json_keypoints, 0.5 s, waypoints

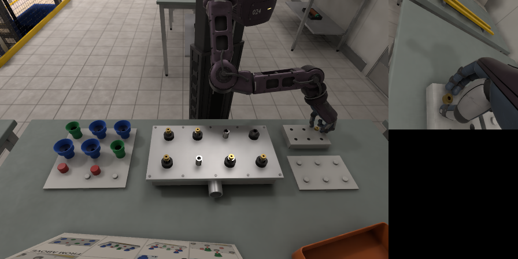R 506 -9 36, 1 0 -100, 91 41 1, 22, tips 12 22 104, 20 56 105, 6 57 105, -8 34 55, -18 32 50. Base. Camera 706 -670 583, -56 38 -74, 53 85 3
{"arm": {"points": [504.7, -9.2, 156.4, 486.5, -17.9, 36.2, 525.0, -0.4, 36.5], "thumb": [11.9, 21.6, 104.4], "index": [20.4, 56.1, 105.1], "middle": [5.5, 56.8, 105.3], "ring": [-8.4, 34.2, 55.0], "little": [-18.3, 32.4, 49.9]}, "base": [0.0, 0.0, 0.000]}

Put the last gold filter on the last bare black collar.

{"arm": {"points": [504.9, -9.2, 155.9, 496.7, -13.2, 35.8, 514.9, -4.9, 36.0], "thumb": [12.3, 29.2, 104.5], "index": [20.4, 47.1, 105.2], "middle": [5.5, 47.0, 105.4], "ring": [-8.4, 34.0, 54.3], "little": [-17.9, 32.4, 49.2]}, "base": [0.1, 0.2, 0.000]}
